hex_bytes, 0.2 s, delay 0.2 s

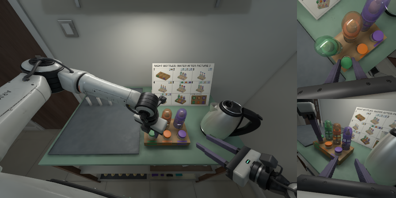R 261 467 195, -47 47 75, 85 1 53, 63. L 19 479 245, 9 99 15, 86 0 -52, 40. Base. Head 12 44. Camera 556, 0 69 72, 100 0 0

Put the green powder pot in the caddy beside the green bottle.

80080080080080080081C7F6801828800800800B5E800800800800800
